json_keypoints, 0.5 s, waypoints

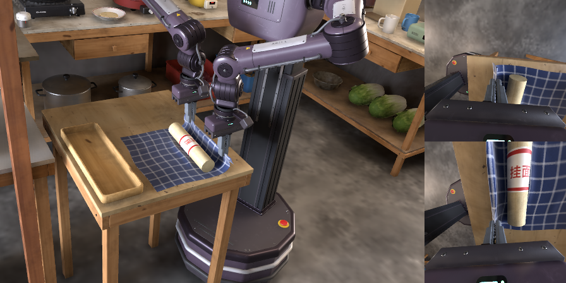R 343 -57 57, -8 3 -100, 94 -34 -9, 2. L 415 131 56, -8 4 -100, 94 -34 -9, 2. Camera 1340 706 774, -70 -47 -54, -61 78 12
{"right": {"points": [353.3, -61.2, 176.1, 333.1, -53.6, 57.6, 353.6, -61.1, 55.6]}, "left": {"points": [423.9, 126.2, 176.0, 424.8, 126.8, 55.5, 404.2, 134.3, 57.4]}}

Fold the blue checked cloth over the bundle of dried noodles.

{"right": {"points": [387.5, -73.7, 182.3, 354.4, -61.8, 67.0, 375.6, -69.5, 62.4]}, "left": {"points": [457.9, 114.3, 182.8, 446.5, 118.7, 62.8, 425.3, 126.4, 67.3]}}
